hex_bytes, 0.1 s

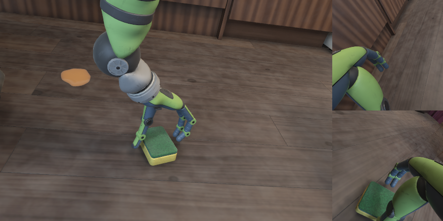R 37 415 471, 0 100 -1, 91 0 41, 91, tips 15 -13 145, 23 92 143, 6 93 143. L -139 172 934, 0 100 0, -67 0 -74, 118, tips 15 27 141, 23 -110 144, 6 -110 144. Camera 452, 8 58 81, 99 -13 0

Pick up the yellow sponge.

8008008008008008003EA80081D7E68008017F3800800800800800800800800800000800800800800800800800800800
